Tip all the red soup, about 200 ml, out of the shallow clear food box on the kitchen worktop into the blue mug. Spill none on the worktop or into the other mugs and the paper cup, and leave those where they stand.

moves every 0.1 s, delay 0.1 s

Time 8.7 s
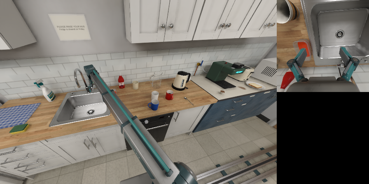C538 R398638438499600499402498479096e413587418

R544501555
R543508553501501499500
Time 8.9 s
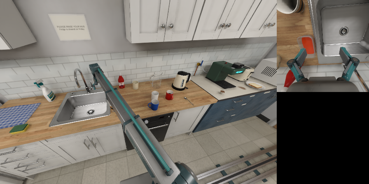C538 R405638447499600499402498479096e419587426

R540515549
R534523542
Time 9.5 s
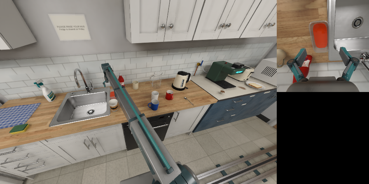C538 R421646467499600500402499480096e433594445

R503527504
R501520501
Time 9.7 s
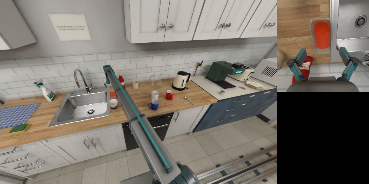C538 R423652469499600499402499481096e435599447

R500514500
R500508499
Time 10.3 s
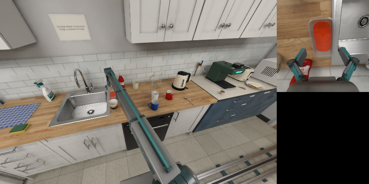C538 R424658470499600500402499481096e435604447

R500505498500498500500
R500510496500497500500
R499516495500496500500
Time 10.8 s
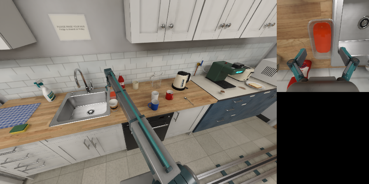C538 R424661469499600500402499478096e435607446

R500526499
R501526500
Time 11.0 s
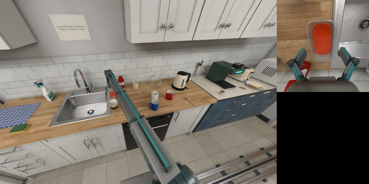C538 R423664468499600500403499477096e435610445

R500526500
R500526500
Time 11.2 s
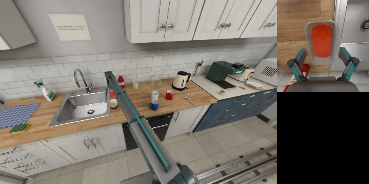C538 R423668468499600500403499476096e435614445

R500525500
R500520500
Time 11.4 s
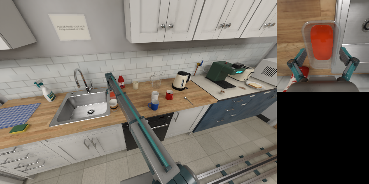C538 R423673468499600500403499476096e435617445

R500515500
R500509500
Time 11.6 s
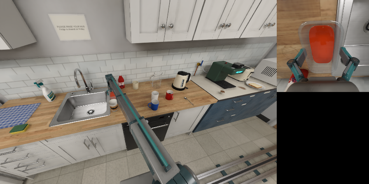C538 R423676468499600500403499476096e435621445

R500505500
hold
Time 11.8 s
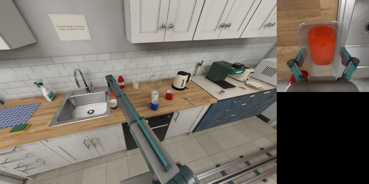C538 R423678468499600500403499476096e435622445

R500500500500500500471
R500500500
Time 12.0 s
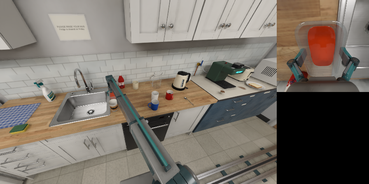C538 R423679468499600500403499476096e435623445

hold
hold
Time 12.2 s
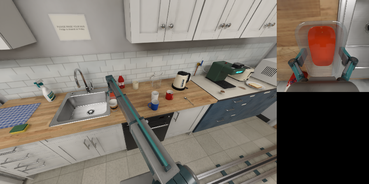C538 R424679468499600500403499476089e435623445

hold
hold
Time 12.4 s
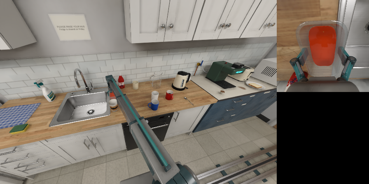C538 R423679468499600500403499476089e435623445

hold
hold
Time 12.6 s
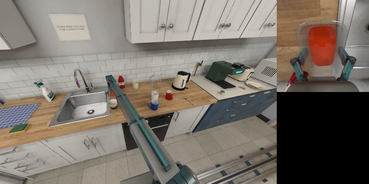C538 R423679468499600500403499476089e435623445

R500498500
R500494499
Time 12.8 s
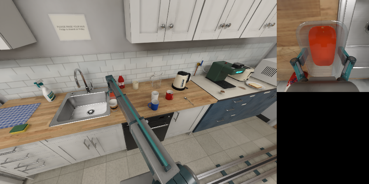C538 R423679468499600500403499476088e435623445

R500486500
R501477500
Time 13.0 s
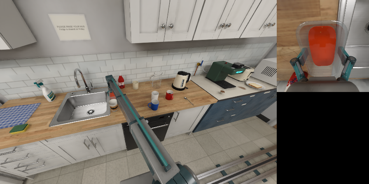C538 R423678468499600500403499476088e435622445

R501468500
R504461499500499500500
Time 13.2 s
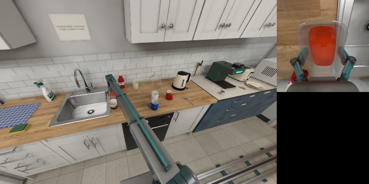C538 R424677468499600499403499476088e435620445

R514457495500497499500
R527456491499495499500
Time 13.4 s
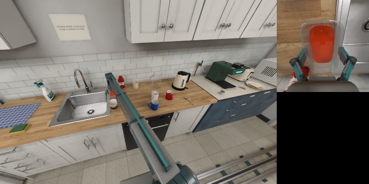C538 R424670468499600500403499476090e435615445

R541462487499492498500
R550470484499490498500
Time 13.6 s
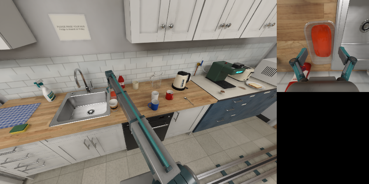C538 R427663467500600500403499474091e438609444

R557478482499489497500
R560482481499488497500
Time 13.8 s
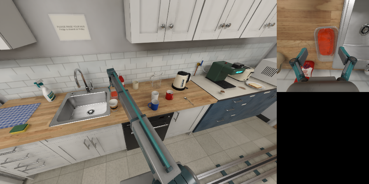C538 R434657465500600499405500469091e444604442

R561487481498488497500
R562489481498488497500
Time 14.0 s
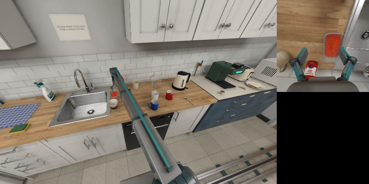C538 R443654462502600499407501463091e452601439

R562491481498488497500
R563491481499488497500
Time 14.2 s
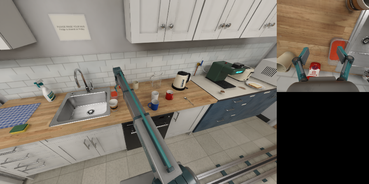C538 R453652459503600498410502457078e460600436

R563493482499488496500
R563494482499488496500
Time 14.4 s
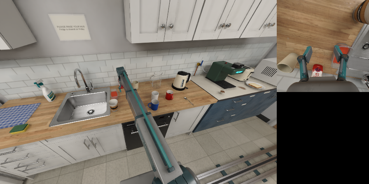C538 R460651457505600497412503452067e468598433

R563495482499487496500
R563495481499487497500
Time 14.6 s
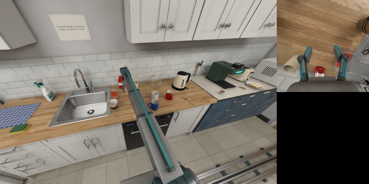C538 R470650454507600497416504447067e477598430

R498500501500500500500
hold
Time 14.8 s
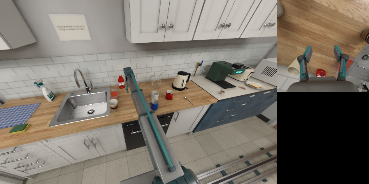C538 R483649450509600497421506439067e485597426

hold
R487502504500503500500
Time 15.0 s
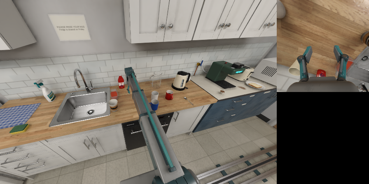C537 R480649451508600498420505440067e482597427

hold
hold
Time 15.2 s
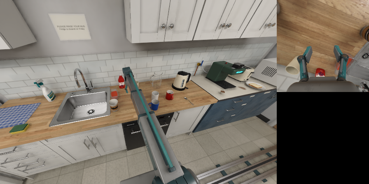C538 R478650452508600497419505442067e481597428

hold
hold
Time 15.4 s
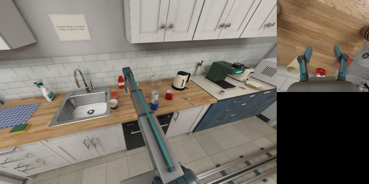C538 R477650452508600497418505442067e480597428

R494499501501501505529
R487498504502502509500
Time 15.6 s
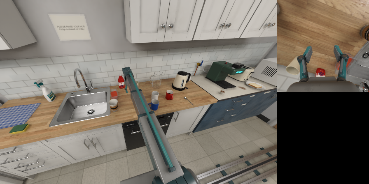C538 R478650452508600497418505443067e480597428

R474497508502504509500
R463495513502506506500
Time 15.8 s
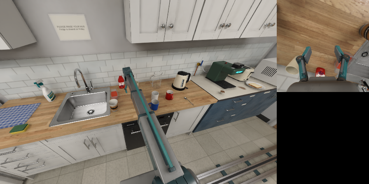C538 R476649452504600498418502443076e481597428

R448493517501508503500
R439493520500510501500
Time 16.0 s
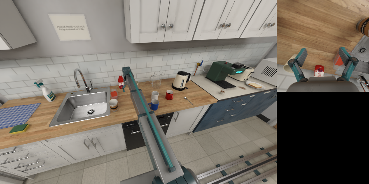C538 R471649454500600499416499445096e478597429

R433493521500511500500
R432495522500511500500
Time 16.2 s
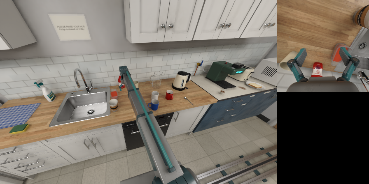C538 R462648457499600499414499450096e471595432

R434499522500511500500
R438502521500511501500
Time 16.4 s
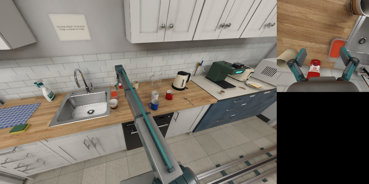C538 R454647459499600499411499454096e461594436

R445507519500510501500
R451511517500508501500
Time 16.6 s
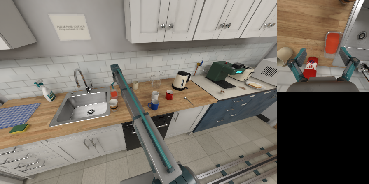C538 R441647464499600499408499461096e452594440

R462518514500506500500
R472523510500505500500
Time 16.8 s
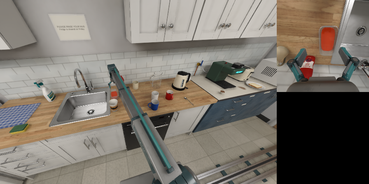C538 R435648466499600499406499465096e444595443

R484524506
R493521503
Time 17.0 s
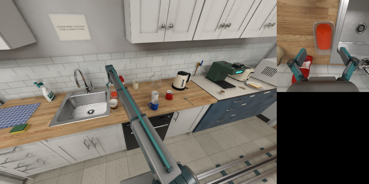C538 R429650468499600499405499468096e439598446

R498516501
R499512500
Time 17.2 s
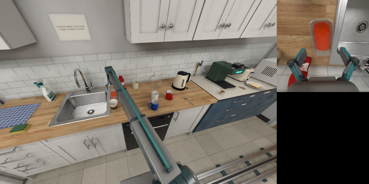C538 R426654469499600499405499470096e437602446

hold
R500503500
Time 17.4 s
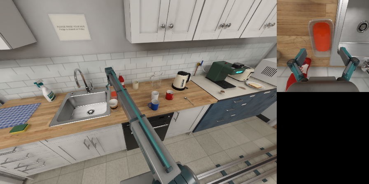C538 R426657469499600499405499470096e437604446

hold
hold
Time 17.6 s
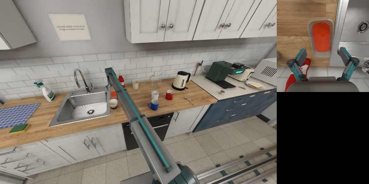C538 R426658469499600499405499470096e437604446

R502505499
R503510498500499500500
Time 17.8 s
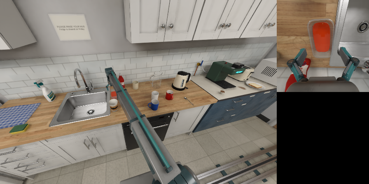C538 R426658469499600499405499470096e437604446

R504517498
R504522499
